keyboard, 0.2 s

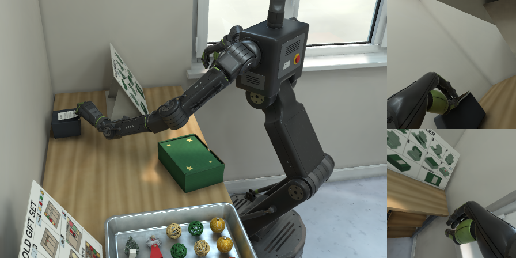R 97 838 2053, -13 99 4, -95 -14 29, 6, tips 14 36 125, 21 57 125, 4 58 125, -13 58 122, -28 60 110. L -460 894 1644, -68 48 56, 37 88 -30, 0, tips 16 -37 125, 23 -48 124, 5 -49 122, -10 -43 56, -22 -42 51. Base. Camera 1791, 1 51 86, 100 -2 0

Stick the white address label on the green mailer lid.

R> x1 L> d2 f6 s1 l1
